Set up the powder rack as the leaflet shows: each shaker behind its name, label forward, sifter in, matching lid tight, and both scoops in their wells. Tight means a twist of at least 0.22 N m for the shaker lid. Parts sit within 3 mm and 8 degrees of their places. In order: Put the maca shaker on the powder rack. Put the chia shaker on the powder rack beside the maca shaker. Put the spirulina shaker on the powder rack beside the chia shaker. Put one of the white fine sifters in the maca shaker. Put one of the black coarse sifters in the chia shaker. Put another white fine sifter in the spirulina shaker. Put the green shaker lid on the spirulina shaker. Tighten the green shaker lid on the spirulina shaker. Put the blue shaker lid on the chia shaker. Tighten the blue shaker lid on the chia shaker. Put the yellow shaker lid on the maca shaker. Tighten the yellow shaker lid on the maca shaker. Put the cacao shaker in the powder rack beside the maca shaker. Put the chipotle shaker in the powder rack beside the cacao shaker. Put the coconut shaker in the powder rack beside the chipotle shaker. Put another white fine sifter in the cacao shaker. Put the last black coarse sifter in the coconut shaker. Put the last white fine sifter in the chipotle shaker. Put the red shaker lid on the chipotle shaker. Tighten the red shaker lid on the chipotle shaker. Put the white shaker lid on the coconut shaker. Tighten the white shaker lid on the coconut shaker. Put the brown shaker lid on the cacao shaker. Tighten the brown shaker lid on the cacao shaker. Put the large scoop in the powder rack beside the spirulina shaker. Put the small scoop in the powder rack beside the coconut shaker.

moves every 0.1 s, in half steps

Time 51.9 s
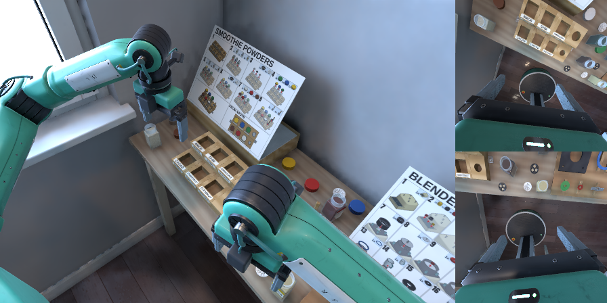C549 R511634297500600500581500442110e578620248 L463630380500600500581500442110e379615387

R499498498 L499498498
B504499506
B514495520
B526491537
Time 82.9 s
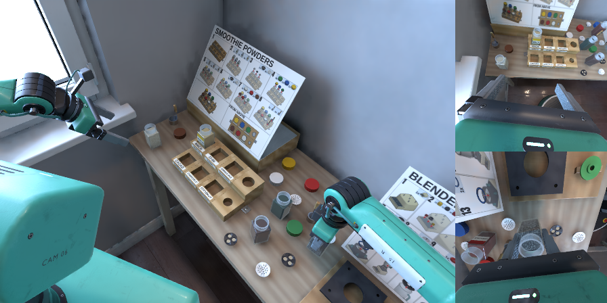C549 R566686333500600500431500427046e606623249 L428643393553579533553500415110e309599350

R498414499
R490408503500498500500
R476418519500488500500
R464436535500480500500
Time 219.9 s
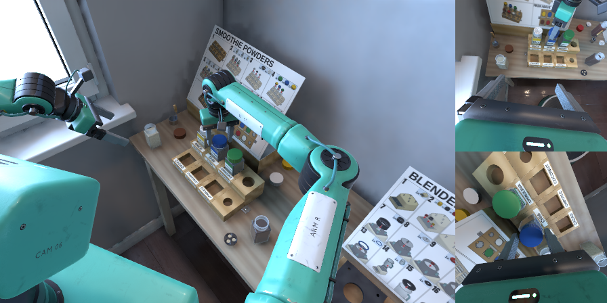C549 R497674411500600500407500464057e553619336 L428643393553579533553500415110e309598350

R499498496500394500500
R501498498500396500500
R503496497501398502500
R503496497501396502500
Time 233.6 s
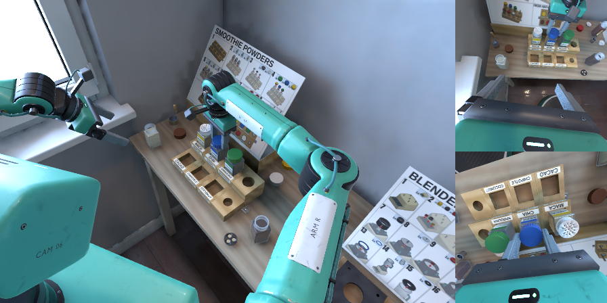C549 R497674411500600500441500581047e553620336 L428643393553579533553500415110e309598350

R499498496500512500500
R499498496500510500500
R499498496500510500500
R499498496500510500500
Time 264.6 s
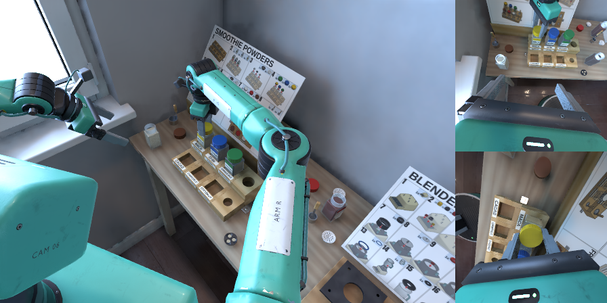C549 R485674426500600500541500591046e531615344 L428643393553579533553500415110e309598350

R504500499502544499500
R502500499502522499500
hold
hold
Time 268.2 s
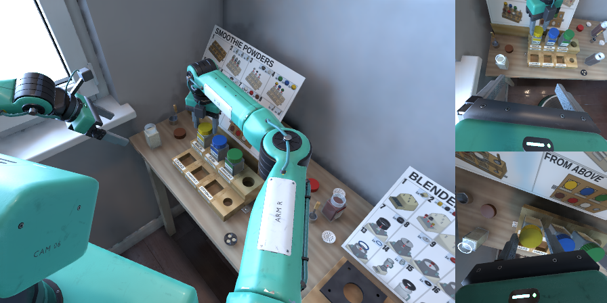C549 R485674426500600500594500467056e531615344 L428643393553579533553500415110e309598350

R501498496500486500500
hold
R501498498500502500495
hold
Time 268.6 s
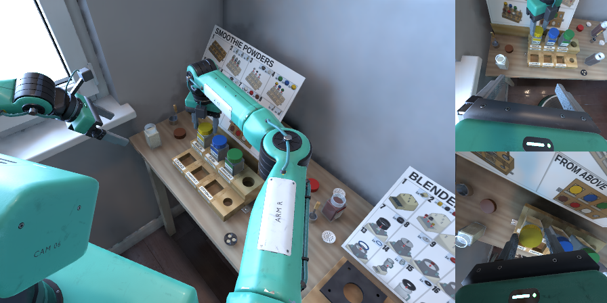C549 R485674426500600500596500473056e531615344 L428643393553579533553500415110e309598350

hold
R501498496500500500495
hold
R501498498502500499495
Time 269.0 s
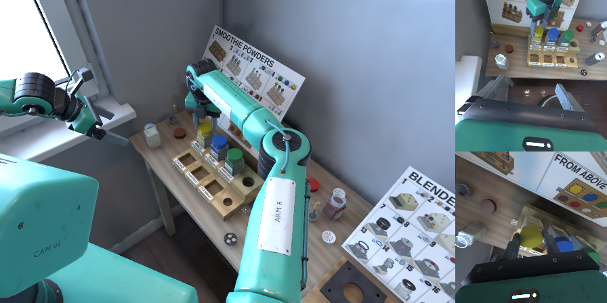C549 R485674426500600500596500472047e531615344 L428643393553579533553500415110e309598350

hold
hold
hold
hold
R501498498501506502500
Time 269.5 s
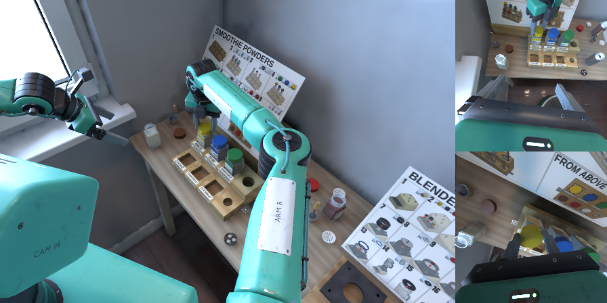C549 R485674426500600500596500472047e531615344 L428643393553579533553500415110e309598350

R501498498501520502500
R501500498500540500500
R501500496500566500500
R501500496500584500500
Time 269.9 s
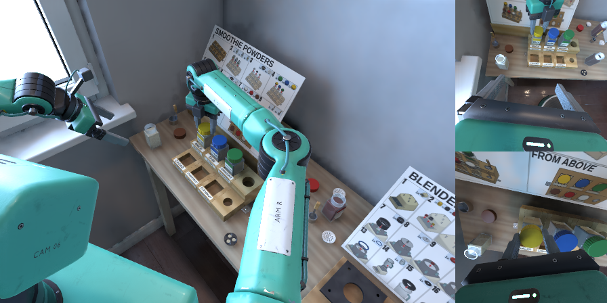C549 R485674426500600500583500444047e531615344 L428643393553579533553500415110e309598350

R501502498500590500500
R501500498501590502500
R501500498502590501500
R501500498502590499500
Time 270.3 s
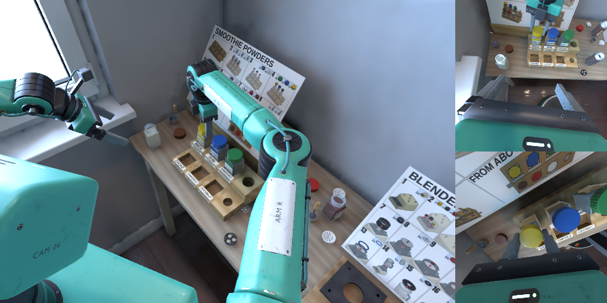C549 R485674426500600500529500404047e531615344 L428643393553579533553500415110e309598350

R501500498500592500500
R499500498502590499500
R499500498502592499500
R502500499502590501500
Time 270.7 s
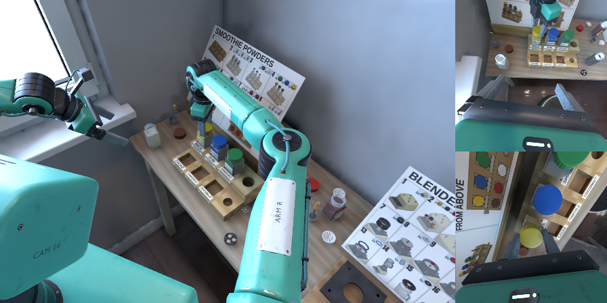C549 R485675425500600500460500408047e531615344 L428643393553579533553500415110e309598350

R502500499502590501500
R502500499500592500500
R502500499500592500500
R502500499502592499500
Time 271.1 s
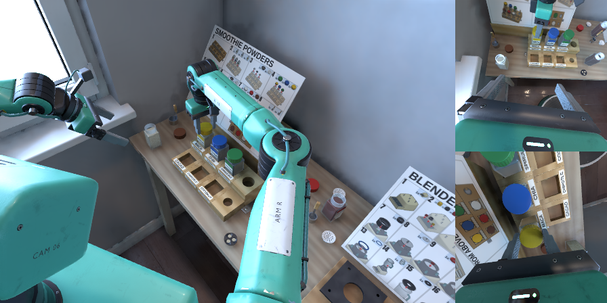C549 R485675425499600499415499448047e531615344 L428643393553579533553500415110e309598350

R502500499502590499500
R502500499502592499500
R502500499502592499500
R504498499502586499500
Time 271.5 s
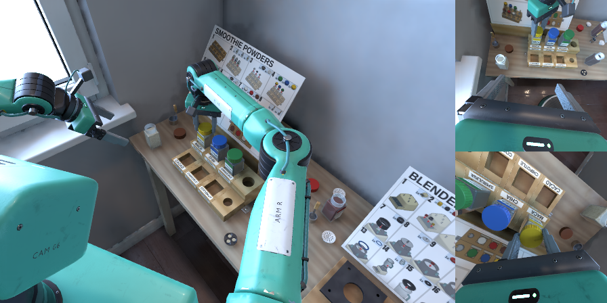C549 R485675425500600500401500515047e531615344 L428643393553579533553500415110e309598350

R504498499500570500500
R504500499500554500500
R504500499501540498500
R504500499501530498500
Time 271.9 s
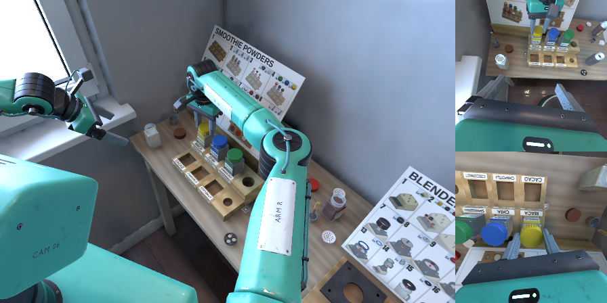C549 R485675426499600500422499563047e531615344 L428643393553579533553500415110e309598350

R504500499500528500500
R504500499500528500500
R503500497501528498500
R503500497501526498500
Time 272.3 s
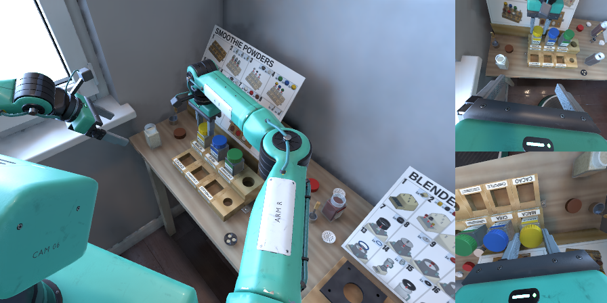C549 R485675426500600500437500578047e531615344 L428643393553579533553500415110e310598350

R504500499500526500500
R504500499500528500500
R503500497500528500500
R503500497500526500500
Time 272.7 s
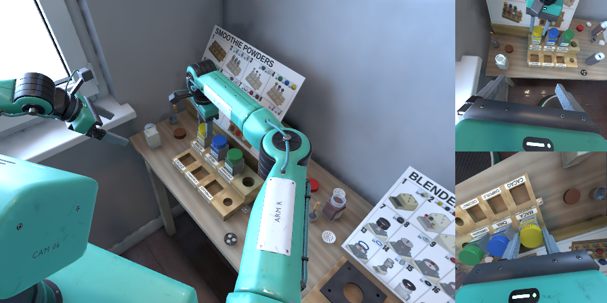C549 R485675426500600500455500589047e531615344 L428643393553579533553500415110e310598350

R503500497500526500500
R503500497500528500500
R503500497500528500500
R503498497500524500500
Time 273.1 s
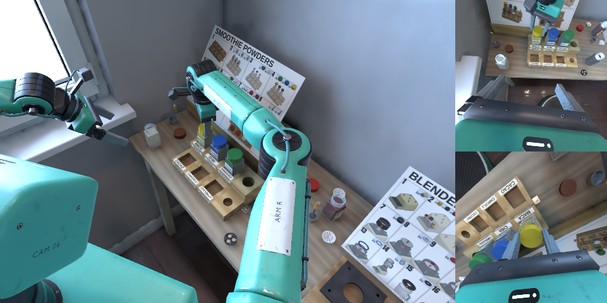C549 R484675426500600500471500596047e531615344 L428643393553579533553500415110e310598350

R503500497500518500500
R504500499500512500500
R504500499502510499500
R504500499502510499500
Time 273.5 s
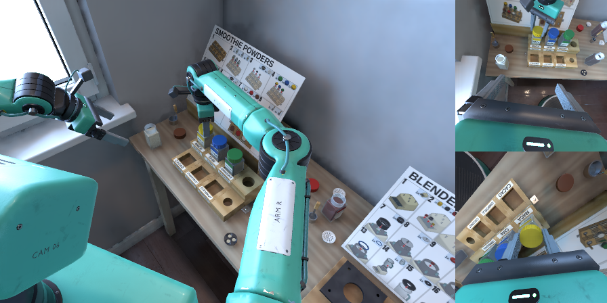C549 R484675426500600500484500599047e531615344 L428643393553578533553500415110e310598350

R504500499500512500500
R504500499500512500500
R504500499502510499500
R501498498500500500500
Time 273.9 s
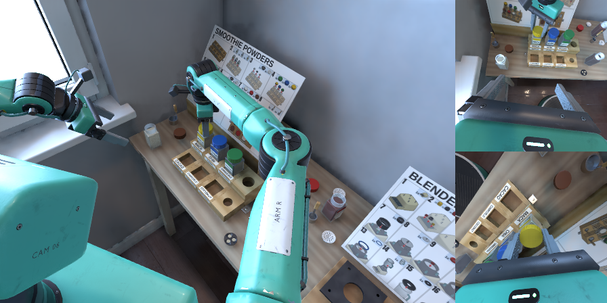C549 R484675426500600500491500600047e531615344 L428643393553579533553500415110e310598350

hold
hold
hold
hold
R501498498500500500514
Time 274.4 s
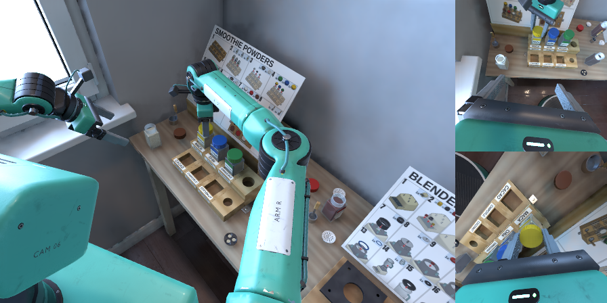C549 R485675426500600500489500599047e531615344 L428643393553579533553500415110e309598350

R501498498500500500509
hold
hold
hold
hold
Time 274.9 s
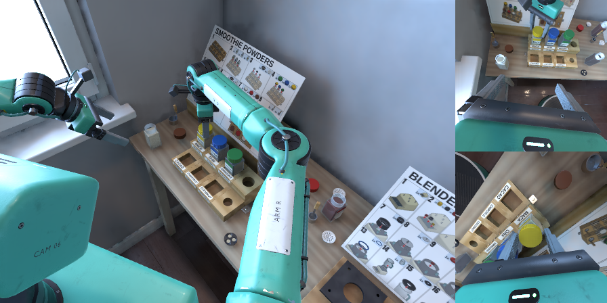C549 R485675426500600499489501599056e531615344 L428643393553579533553500415110e309598350

R501490496
R501482496502498499495
R503468495
R505458490
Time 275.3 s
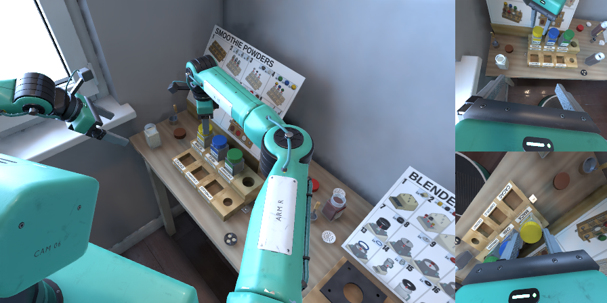C549 R485670425500600500489500599051e531613344 L428643393553579533553500415110e309598350

R516460468501498502506
R528470446500496500507
R540484430500496500500
R544494421498496501500
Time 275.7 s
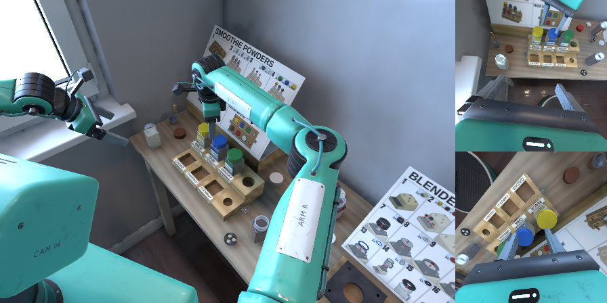C549 R491665414500600501486499599058e545609340 L428643393553578533553500415110e309598350

R547496416498496501500
R544498415500494500500
R542500413500494500505
R542500413498494501500
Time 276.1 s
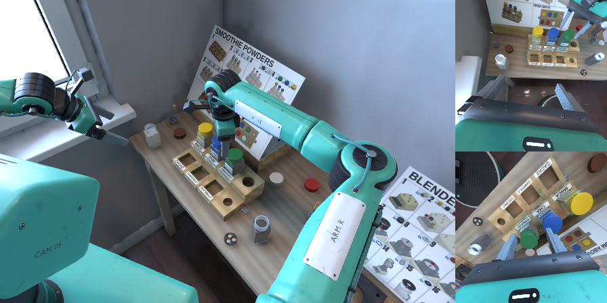C549 R500665395500600501482499598063e564609329 L428643393553578532553500415110e309598350

R542500413498494501497
R541502411498496501500
R542502413498496501500
R542504415498494501500
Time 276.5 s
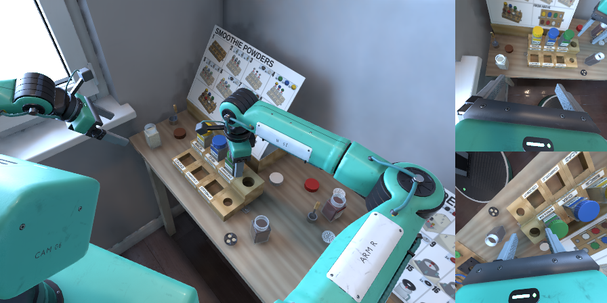C549 R508665379500600501479499598060e579609317 L428643393553578532553500415110e309598350

R541510418498494501500
R543516417498496501500
R542522421500496500505
R538526431
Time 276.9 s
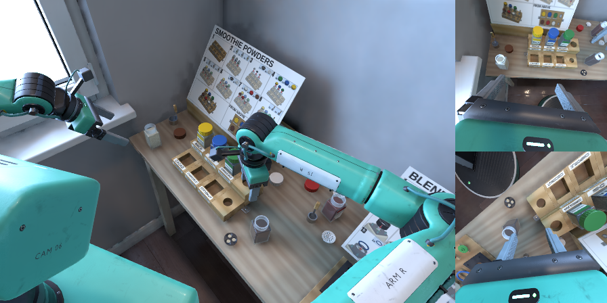C549 R518669360500600501475499597065e590611303 L428643393553578533553500415110e309598350

R535532440498498501500
R529534448498498501497
R523530456
R521524463500498500500e516504468
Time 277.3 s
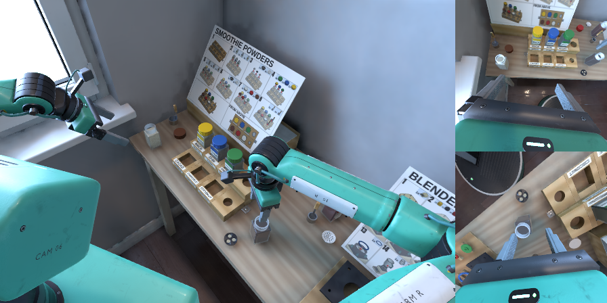C549 R524676349499600500474499597062e596615292 L428643393553579532553500415110e309598350

R518520470
R514514477
R508510483
R505508488
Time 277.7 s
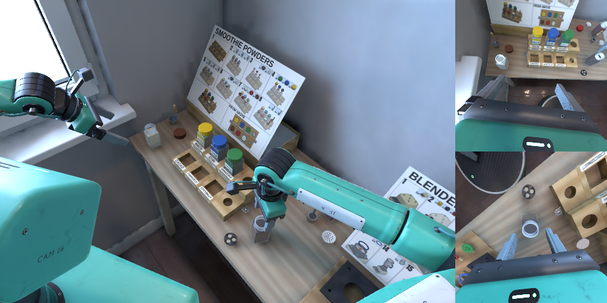C549 R527679345499600501474499596062e599615286 L428643393553579533553500415110e309599350

hold
R501500498499498498500
hold
R499498498500500500500
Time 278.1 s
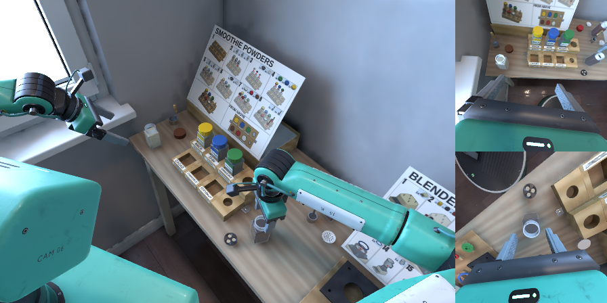C549 R527680345500600500473500596062e599616286 L428643393553579533553500415110e309599350

hold
hold
R499506498
R498514499500500500503
R498524499
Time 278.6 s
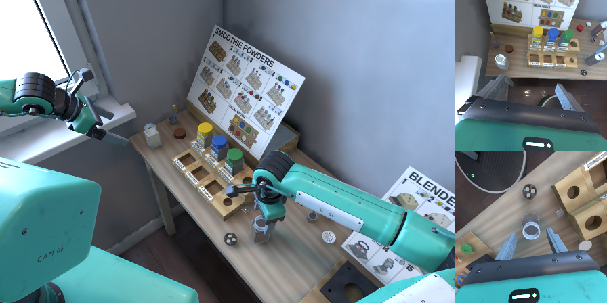C549 R527682345500600500473500596065e599617286 L428643393553579533553500415110e309599350

R498532499500500500496
R499540498
R501542498
R501538496
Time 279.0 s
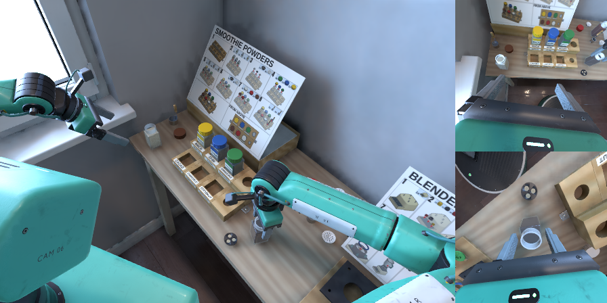C549 R527691345500600500473500596061e598621287 L428643393553579533553500415110e309599350

R501530498
R501520498
R499512498
R499506498
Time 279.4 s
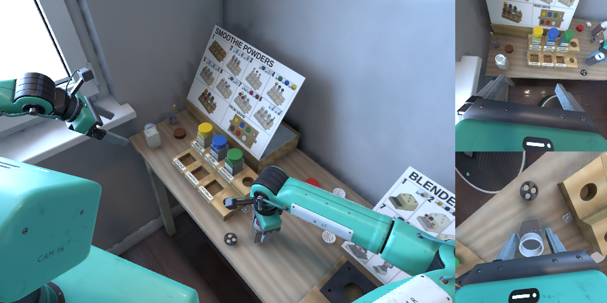C549 R527696345500600500473500596061e598624287 L428643393553579533553500415110e309599350

hold
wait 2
R499498498500500500493
hold
hold
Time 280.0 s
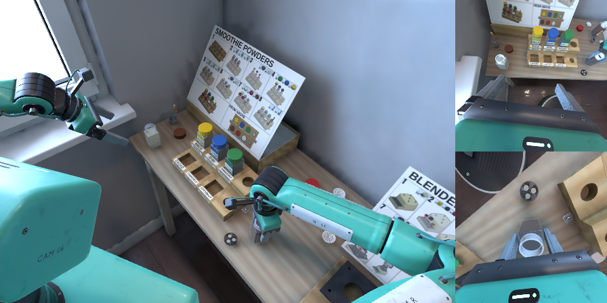C549 R527696345500600500473500596054e598624287 L428643393553579533553500415110e309599350

R501498498500500500493
hold
R499498498500500500493
R499500498
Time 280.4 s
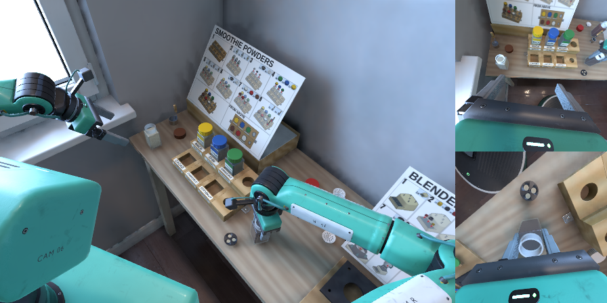C549 R527696345500600500473500596046e598624287 L428643393553579533553500415110e309599350

hold
hold
R501500498500500500493
R501500498500500500504
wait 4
R499492498
R499482498500498500500
R499464498
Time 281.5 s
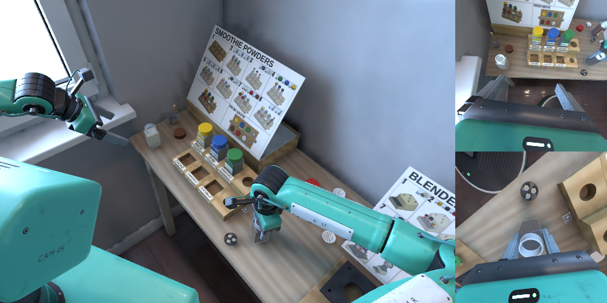C549 R527694345500600500472500596046e598623287 L428643393553579533553500415110e309599350

R499450498502496499500e502472499
R498434501502492499500
R497428503500488500500
R490438509500480500500
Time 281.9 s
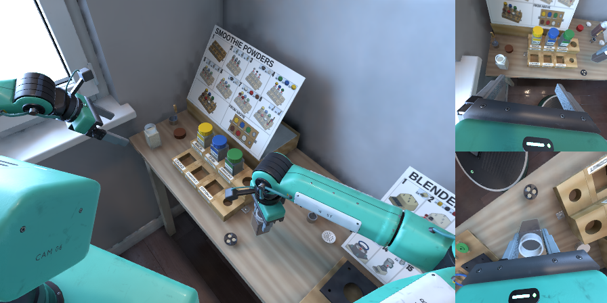C549 R527683345500600500468500595046e598617287 L428643393553579533553500415110e309598350

R484456515500470500500
R478478519500464500500
R476492519500464500500
R476498517500464500500e484494532
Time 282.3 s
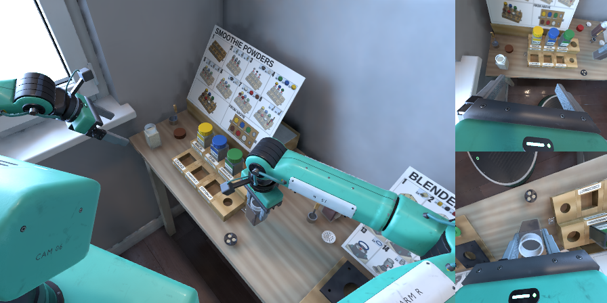C549 R522675349500600500444500583046e596614293 L428643393553579533553500415110e309598350

R476498517501464502500
R476498517501462502500
R476498517502462499500
R476496519502464499500
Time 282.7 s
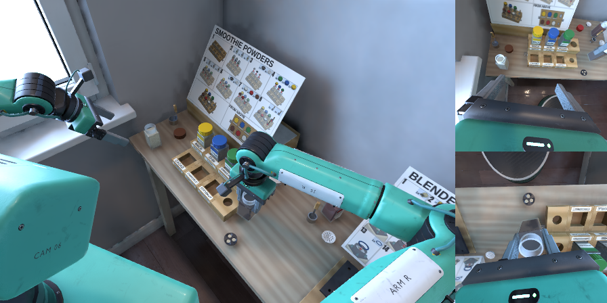C549 R517675354500600500423500564046e592614299 L428643393553579533553500415110e309598350

R476494519500464500500
R476496519500464500500
R476498519502462499500
R478498519502462499500
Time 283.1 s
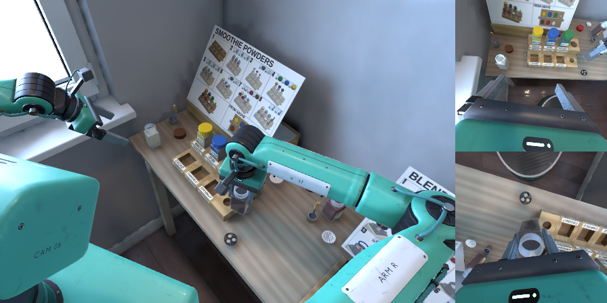C549 R511675359500600500408500539046e588614306 L428643393553579533553500415110e309598350

R479498521500464500500
R479498521501464502500
R476496519501464502500e479494527
R478496519500464500500
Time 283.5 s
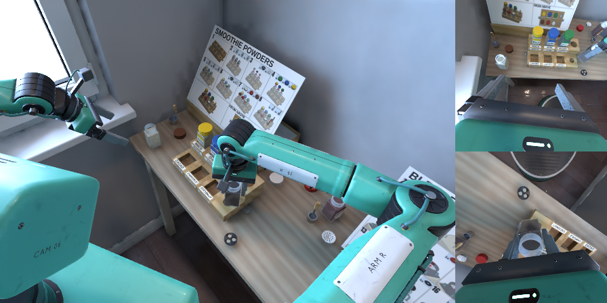C549 R507675363499600500401499515046e583613312 L428643393553579533553500415110e309598350

R479498521502464499500
R476498519502464499500
R476496519500464500500
R478496519500462500500
